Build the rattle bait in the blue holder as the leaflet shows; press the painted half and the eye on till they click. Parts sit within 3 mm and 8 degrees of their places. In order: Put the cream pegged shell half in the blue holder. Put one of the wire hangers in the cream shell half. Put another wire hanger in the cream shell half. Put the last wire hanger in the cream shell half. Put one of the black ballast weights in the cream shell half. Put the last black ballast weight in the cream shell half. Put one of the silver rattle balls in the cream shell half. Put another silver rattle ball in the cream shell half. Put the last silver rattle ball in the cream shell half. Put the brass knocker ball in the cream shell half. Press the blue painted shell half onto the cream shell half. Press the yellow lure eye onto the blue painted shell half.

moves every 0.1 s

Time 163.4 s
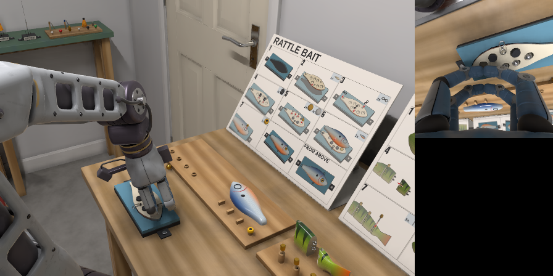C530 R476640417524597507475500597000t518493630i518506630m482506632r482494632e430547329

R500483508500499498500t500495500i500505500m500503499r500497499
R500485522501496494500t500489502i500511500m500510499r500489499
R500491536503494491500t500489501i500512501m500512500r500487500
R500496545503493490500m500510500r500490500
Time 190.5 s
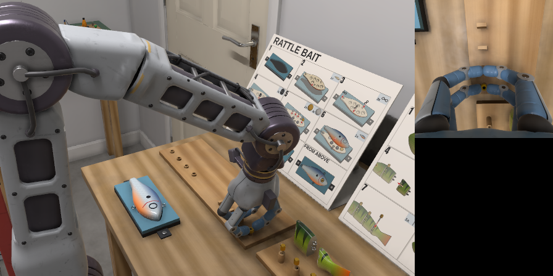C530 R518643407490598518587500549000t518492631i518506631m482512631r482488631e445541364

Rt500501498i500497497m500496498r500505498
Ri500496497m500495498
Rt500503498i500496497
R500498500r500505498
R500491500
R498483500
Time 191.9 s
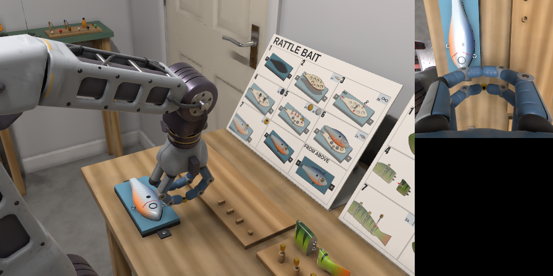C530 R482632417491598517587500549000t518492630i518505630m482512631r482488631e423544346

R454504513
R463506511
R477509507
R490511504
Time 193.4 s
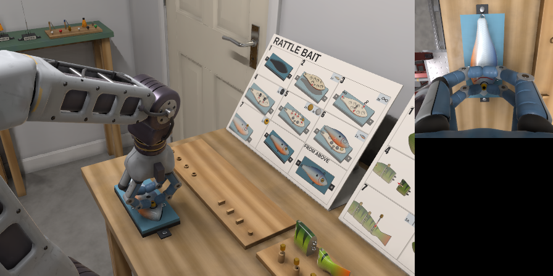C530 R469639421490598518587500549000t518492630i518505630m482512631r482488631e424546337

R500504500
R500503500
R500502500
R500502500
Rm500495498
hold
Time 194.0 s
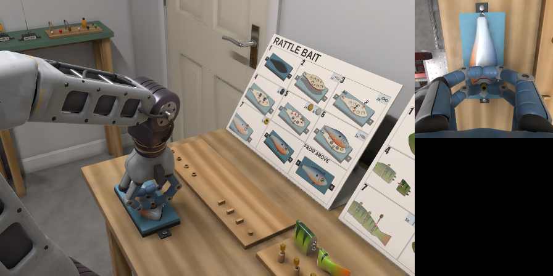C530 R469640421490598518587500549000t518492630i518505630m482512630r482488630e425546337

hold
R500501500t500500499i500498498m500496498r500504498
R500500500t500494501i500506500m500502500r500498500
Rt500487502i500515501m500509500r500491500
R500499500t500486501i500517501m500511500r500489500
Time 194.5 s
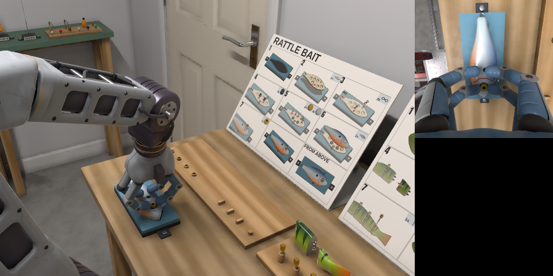C530 R469640421490598518587500549013t518484631i518513630m482516630r482484630e425546337

R500491500m500510501
R501482500i500507500
R503473501m500502500
R505467503
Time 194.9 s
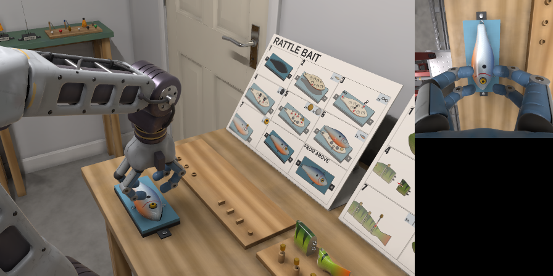C530 R470631421490598518587500549030t518477631i518523631m482523631r482477630e423547335

R507463504
R508464504
R507470504
R505479503
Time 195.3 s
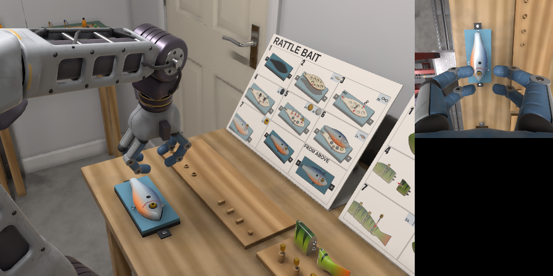C530 R473616423490598518587500549030t518477631i518523631m482523630r482477630e423546336

R503489502
hold
hold
hold
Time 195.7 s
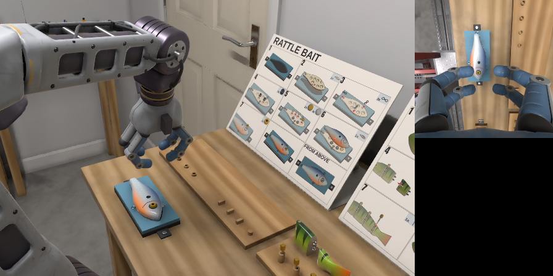C530 R473615424490598518587500549030t518477631i518523631m482523630r482477630e423546337

R500500500
hold
hold
hold
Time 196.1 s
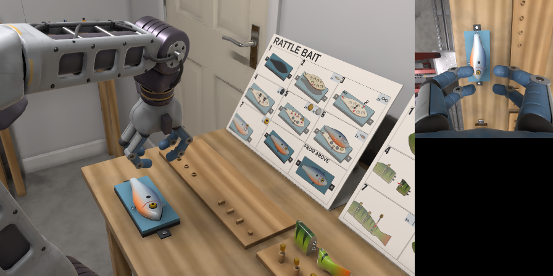C530 R473615424490598518587500549030t518477631i518523631m482523630r482477630e423546337

hold
hold
hold
hold
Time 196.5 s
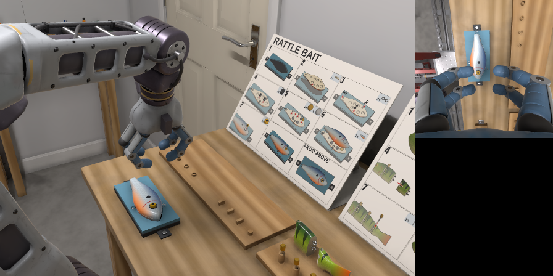C530 R473615424490598518587500549030t518477631i518523631m482523630r482477630e423546337

done
